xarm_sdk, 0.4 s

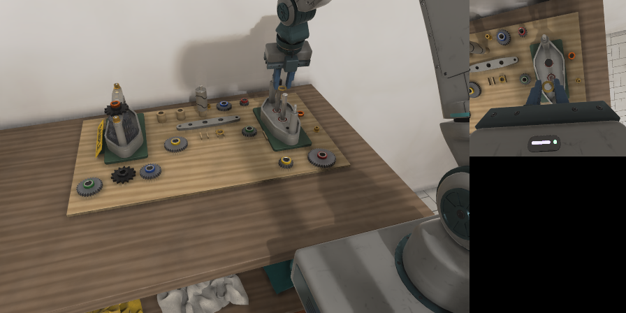R 652 52 161, 24 -3 -97, -12 -99 0, 24. Base. Camera -132 403 613, 74 -20 -64, -27 -96 -1
arm.set_servo_cartesian([652.4, 52.0, 161.4, 180.0, -14.0, -6.9])
arm.set_gripper_position(187)
base.move(0.0, 0.0, 0.0)

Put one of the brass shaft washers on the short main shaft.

arm.set_servo_cartesian([651.6, 42.6, 153.2, 179.8, -14.0, -6.9])
arm.set_gripper_position(2)
